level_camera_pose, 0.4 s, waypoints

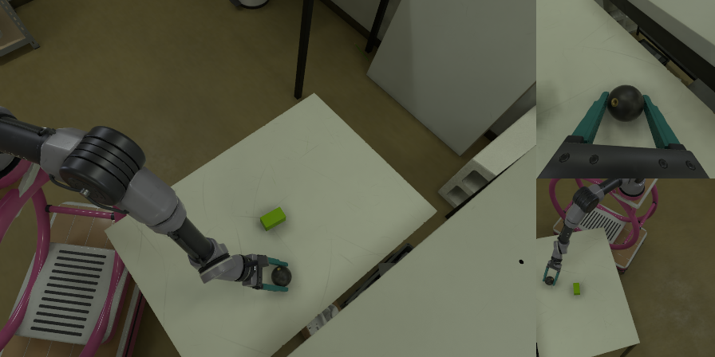R 42 1081 199, 73 68 -1, -1 0 -100, 59. Camera 1828, 0 90 43, 100 0 0
R511770300573568499499500400059

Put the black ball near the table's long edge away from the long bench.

R510759302573568500501500400049
